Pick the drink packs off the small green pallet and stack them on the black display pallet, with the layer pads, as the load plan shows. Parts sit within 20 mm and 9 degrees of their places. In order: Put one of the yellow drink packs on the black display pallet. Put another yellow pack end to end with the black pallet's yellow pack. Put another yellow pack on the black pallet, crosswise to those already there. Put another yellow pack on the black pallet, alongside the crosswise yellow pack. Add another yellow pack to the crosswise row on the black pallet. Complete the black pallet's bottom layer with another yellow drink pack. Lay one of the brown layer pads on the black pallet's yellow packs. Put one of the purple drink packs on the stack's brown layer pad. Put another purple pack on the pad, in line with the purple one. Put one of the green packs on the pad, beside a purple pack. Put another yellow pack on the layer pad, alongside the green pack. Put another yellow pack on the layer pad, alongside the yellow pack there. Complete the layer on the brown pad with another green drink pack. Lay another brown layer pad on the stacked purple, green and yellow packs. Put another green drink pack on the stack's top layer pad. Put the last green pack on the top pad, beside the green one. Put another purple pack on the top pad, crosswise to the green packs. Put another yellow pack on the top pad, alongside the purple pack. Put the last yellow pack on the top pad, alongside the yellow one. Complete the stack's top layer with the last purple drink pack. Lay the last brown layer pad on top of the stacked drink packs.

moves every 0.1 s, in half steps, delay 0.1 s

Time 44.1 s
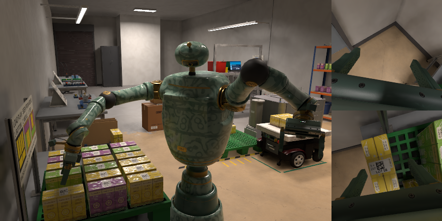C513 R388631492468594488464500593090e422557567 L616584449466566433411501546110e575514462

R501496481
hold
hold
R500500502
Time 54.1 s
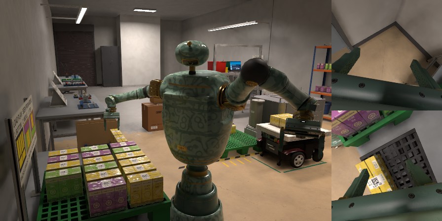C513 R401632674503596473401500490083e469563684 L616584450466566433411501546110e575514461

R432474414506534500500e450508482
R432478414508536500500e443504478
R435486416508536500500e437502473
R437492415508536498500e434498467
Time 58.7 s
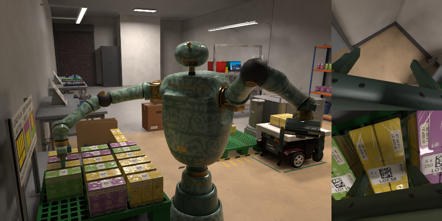C513 R362648556500600500465500594075e411561599 L616584449466566433411501546110e575514462

R501384496
R501366496
R500368498e501426529
R501374504496498501500
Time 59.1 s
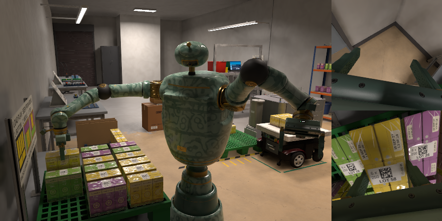C513 R362629556501600501465499594075e409550605 L616584450466566433411501546110e575514462

R506384517498494500500
R516404547499486502500
R525430574497480503500
R528460594498478499500e514504610
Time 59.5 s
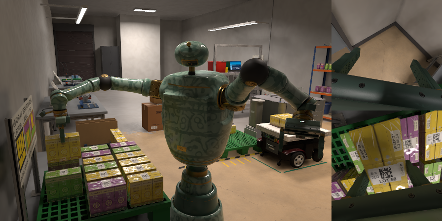C513 R364608561500600501460499592075e410538614 L616584449466566433411501546110e575514462

R524478599498476499500e523520604
R517492591498480500500
R513496575498486500500
R510496555498492499500
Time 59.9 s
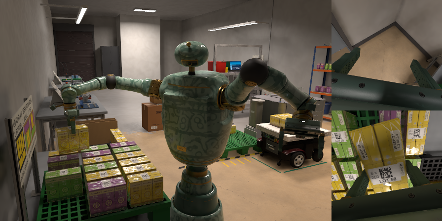C513 R368605581500600500445500584075e414541636 L616584450466566433411501546110e575514462

R505492534498496500500
R502488516
hold
hold
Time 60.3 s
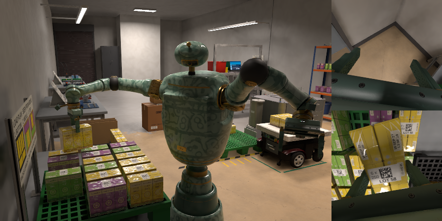C513 R369607590500600500442500581075e417544643 L616584450466566433411501546110e575514462

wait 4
R504486499
hold
hold
hold
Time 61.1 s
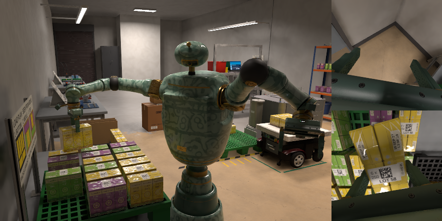C513 R369606590500600500442500581075e417544643 L616584450466566433411501546110e575514462

B500499499
B498495497
B496488494
B493482491
B491476488
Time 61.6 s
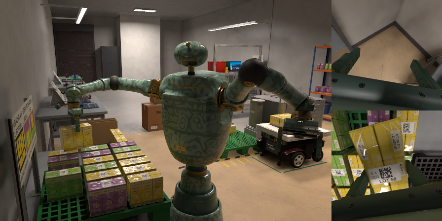C513 R368606593500600500443500582075e416544647 L614584451465566434411500547110e572514463

B489471485
B487466482
B485462480
B484459479
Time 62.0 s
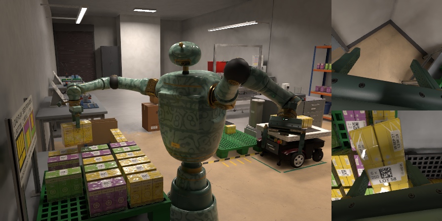C513 R363606612500600500446500584075e413544664 L602584459463566435414500550110e561514474

B483456477
B483454476
B482453476
R504488499500498500500 B482454476
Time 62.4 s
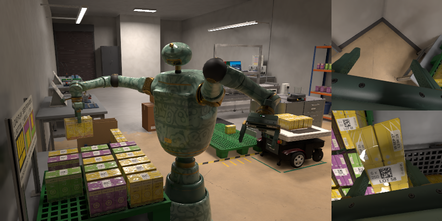C513 R356606642500600500452500588075e410544690 L584584473458566438417501556110e544514490

R504488500 B483455477
B484457478
B485460479
B486464481
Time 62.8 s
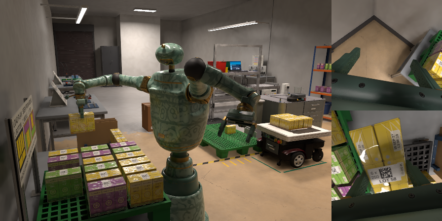C513 R350606673500600500457500590075e407544717 L566584489454566441421501562110e528514509

B487468483
B489472485
B492478489
B495484492
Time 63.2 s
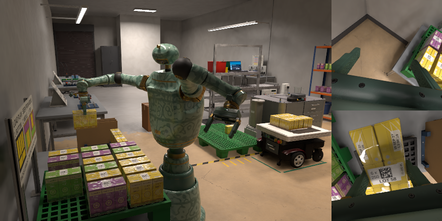C513 R348606697500600500462500593075e407544737 L554584502451566443425501566110e517514523

B497491495
hold
hold
hold
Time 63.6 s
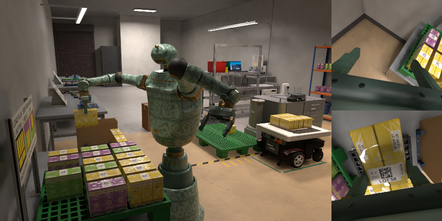C513 R347607704500600500464500593075e408544744 L550584506450566444426501567110e513514528

hold
hold
hold
hold
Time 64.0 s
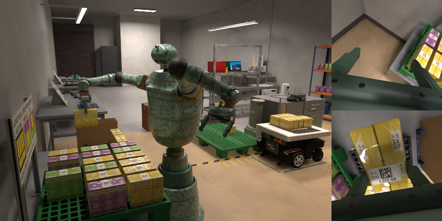C513 R348606704500600500464500593075e408544744 L550584506450566444426501567110e514514528

R508504509
R514526522
R521550537
R525562545
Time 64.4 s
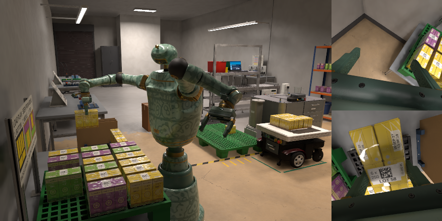C513 R349610706500600499464500593075e409545745 L550584505450566444426501567110e514514528

R528570551
R528572551
R528574551
R528572551
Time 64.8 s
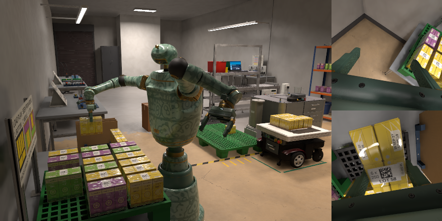C513 R354627716500600499464501593075e414550750 L550584506450566444426501567110e514514528

R528572551
R527570549
R529562543
R528552534
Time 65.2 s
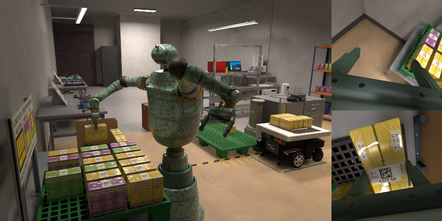C513 R359646727499600499464501593075e416553752 L550584506450566444426501567110e514514528

R525538520
R519526510502498499500
R511516503
R505520502502500499510e494510490
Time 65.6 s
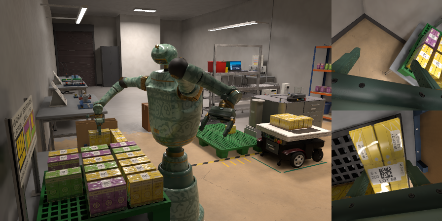C513 R364657731500600500463500593075e415554751 L550584506450566444426501567110e514514528

R502510499500500500506
hold
hold
hold
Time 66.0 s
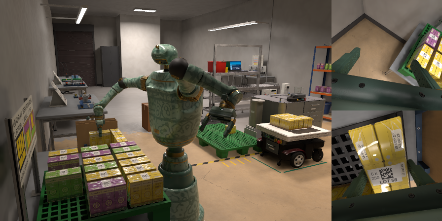C513 R364659731500600500463500593085e414555750 L551584505450566444426500567110e514514528

hold
hold
R501500502
hold
hold
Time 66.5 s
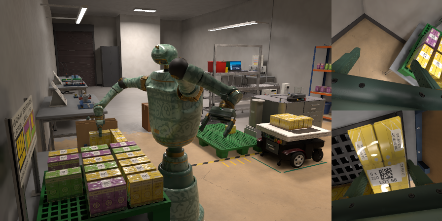C513 R364660732500600500463500593081e414555750 L551584505450566444426501567110e513514528

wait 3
R498500501
hold
R499500503
hold
hold
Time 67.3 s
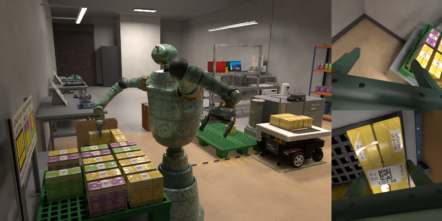C513 R364660732500600500463500593081e413555750 L551584505450566444426500567110e513514528

R500476500
R500450496
R498430476
R496422452
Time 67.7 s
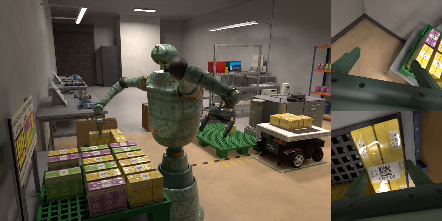C513 R364655732500600500463500593081e416554752 L551584505450566444426501567110e513514528

R493430426
R491446411502500499503
R487462399
R487472395500500500500
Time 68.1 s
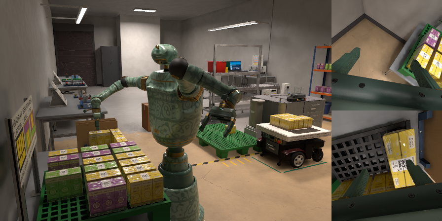C513 R362641718500600500463500593084e416553752 L551584505450566444426501567110e514514528

R486478393497498504500
R486482393497498506500
R483486392495498507500
R483490392496498509503
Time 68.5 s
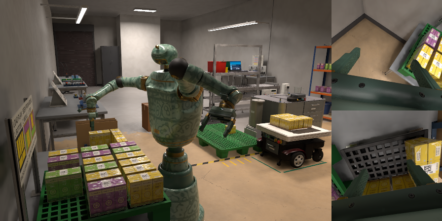C513 R359636695497600500463499593084e407552743 L551584505450566444426501567110e513514528

R482490391495498512500
R482492391493498513500
R483492392492496514500
R482490391493496516500
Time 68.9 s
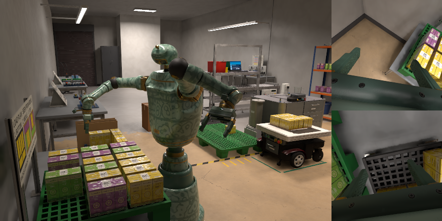C513 R355634672489599496461499592087e398553730 L551584505450566444426501567110e513514528

R482490391493498516500
R482490391493498516500
R486492393493500513500
R486490393493500513500
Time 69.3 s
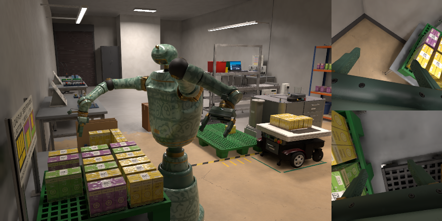C513 R351632648479597491460499591087e391554714 L551584505450566444426501567110e513514528

R487492390493500513500
R487492390494498510500
R486494393497498506500
R485496396498500505500
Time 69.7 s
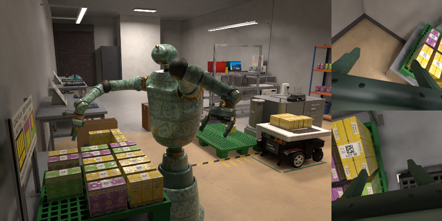C513 R348631624471595487459500591087e389556695 L551584505450566444426501567110e513514528

R488496406
R492496420
R491498443
R493500463
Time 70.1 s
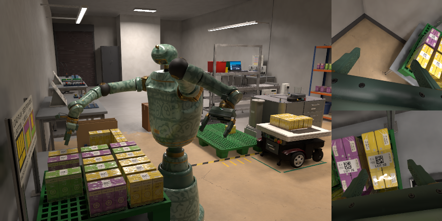C513 R345630604470594487459500591087e391559674 L551584505450566444426501567110e513514528

R496500484
R498498497
hold
hold
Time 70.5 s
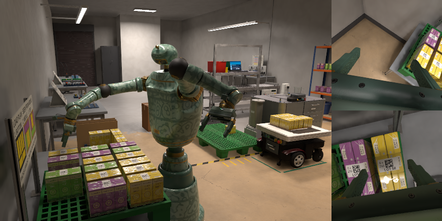C513 R344631599469594487459500591087e393560668 L551584505450566444426500567110e513514528

hold
R497516502498502501500
R493532504
R496544505498502501500
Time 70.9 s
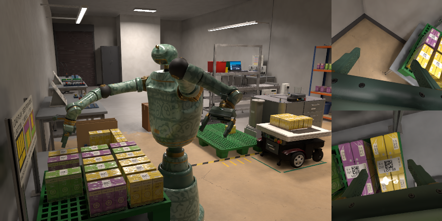C513 R344633599469594486460500592087e393560668 L551584505450566444426500567110e514514528

R497548502499502503500
R498548501
R500544500
R501536502
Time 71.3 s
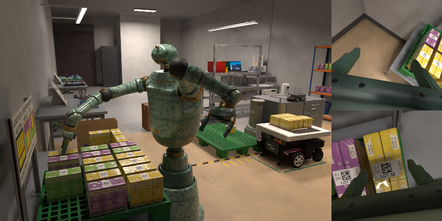C513 R343643600468594487461500592087e395567666 L551584505450566444426500567110e514514528

R501526502
R501512502
R502504499
R500500500
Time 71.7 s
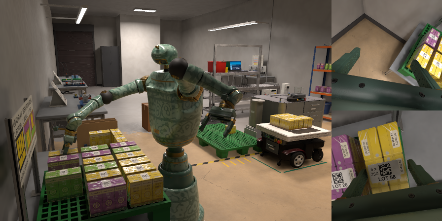C513 R343648600468594486461500592087e397570665 L551584505450566444426500567110e513514528

R500500500500500500476
hold
hold
R501498502
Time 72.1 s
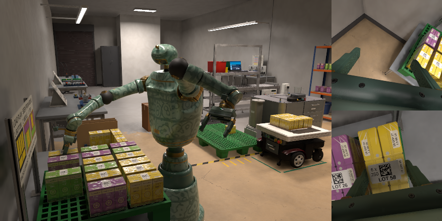C513 R343648600468594487461500592075e397571664 L551584505450566444426500567110e514514528

R501494502
R501476502
R501448502
R499408498
R499382498
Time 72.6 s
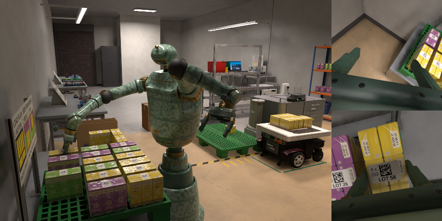C513 R343646600469594487461499592075e395568666 L550584505450566444426501567110e513514528

R502366499
R501368502e485424527
R501378518e486430536
R505396541e485438559
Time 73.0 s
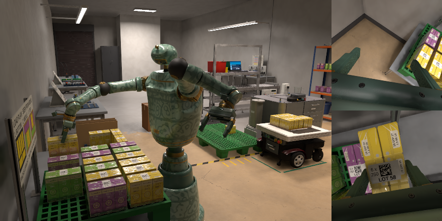C513 R343622600469594488461499592075e392554671 L550584505450566444426501567110e514514528

R506422572e483454585
R509448594e488466605
R511474606498502501500e494480609
R514488607e502490606
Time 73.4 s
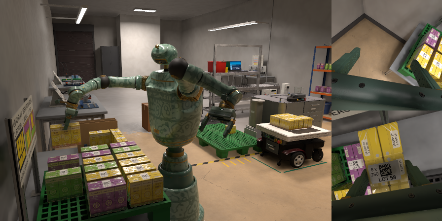C513 R344609614468594487461500592075e389545688 L550584505450566444426500567110e514514528

R520500606e509496603
R523510602e516502599
R527522597498502501500e521514596
R528530595e526518587
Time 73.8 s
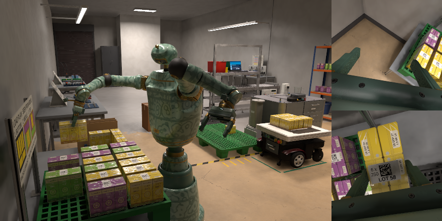C513 R348612636468594487461500592075e391545710 L550584505450566444426500567110e514514528

R531536593e531516584
R530536591e535514579
R534538593e539516574
R533536592e545514571
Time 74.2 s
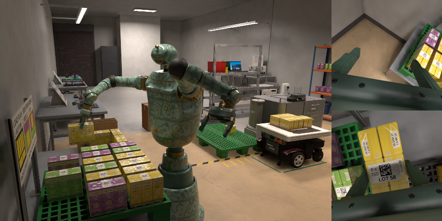C513 R354622656468594486462500593075e397550728 L550584505450566444426501567110e514514528

R533536592500502500500e547510568
R534536593
R533538592
R532540590
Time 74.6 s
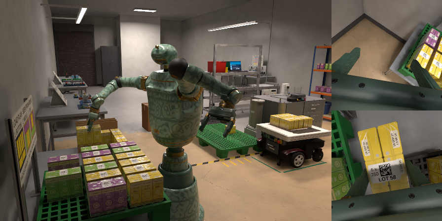C513 R360632676467594486463501593075e407552744 L550584506450566444426501567110e514514528

R532542590
R528542587
R523540579502502499500
R520534564
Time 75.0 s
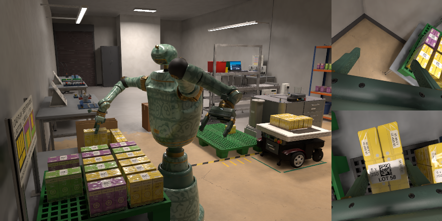C513 R366643695467593486463501593075e418553754 L550584506450566444426501567110e514514528

R515520547
R512510530
R506498515
hold
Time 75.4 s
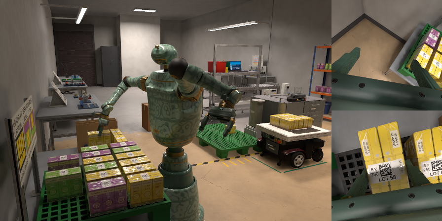C513 R369651706468594487463501593075e422553757 L550584506450566444426501567110e514514528

hold
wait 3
R504488500
R506488499
hold
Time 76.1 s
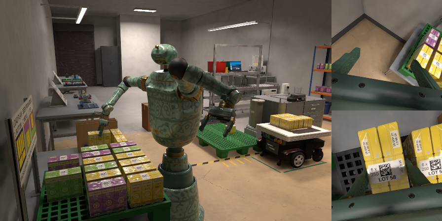C513 R369651707468594487463500593075e422553757 L550584506450566444426501567110e514514528

hold
hold
R506502510
R512512521501500502500
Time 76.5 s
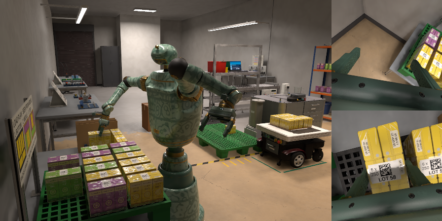C513 R369651706468594487463501593075e422553757 L550584506450566444426501567110e514514528

R515520523
R511518515
R508516507
R503518501500500500510
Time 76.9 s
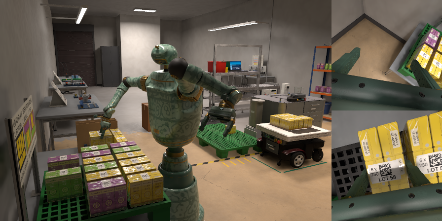C513 R371657711468594487463500593075e422554756 L550584506450566444426501567110e514514528

R504510500500500500506
hold
hold
hold
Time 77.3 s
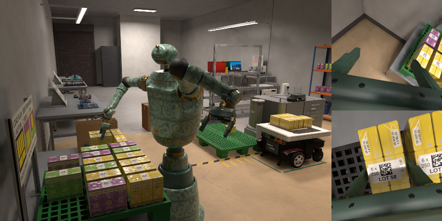C513 R371658710467594488463499593081e420554755 L551584505450566444426500567110e514514528

hold
R504480503
R503454498
R513432474501500497500
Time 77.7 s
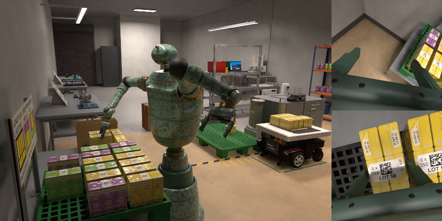C513 R371655710467594488463499593081e421554756 L551584505450566444426501567110e514514528

R525424447
R534432421502500495500
R541452409503500489500
R548468402504500486500
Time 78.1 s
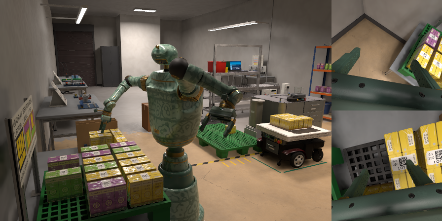C513 R377641698470595489463500593081e425552759 L551584505450566444426500567110e513514528

R552476400504500486503
R555484401506500485500
R559488401506500483500
R559492401506500483500e426510409
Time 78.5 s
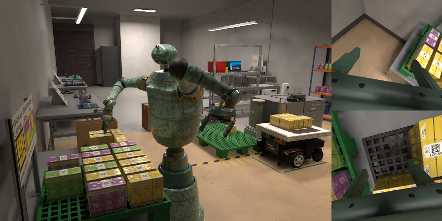C513 R387637676480598492464500593084e412554748 L551584505450566444426501567110e513514528

R562494401506500483500e430508399
R561496404505500484500e441510398
R563498403505500484500
R561498404504500486500
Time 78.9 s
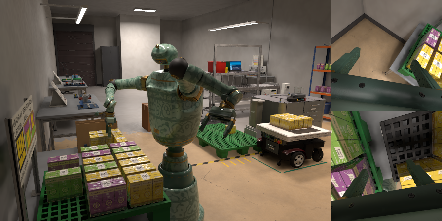C513 R400636655492600497464500593084e397557727 L551584505450566444426501567110e514514528

R563496403503500489500
R565498407504500491500
R567498407502500492500
R567498407
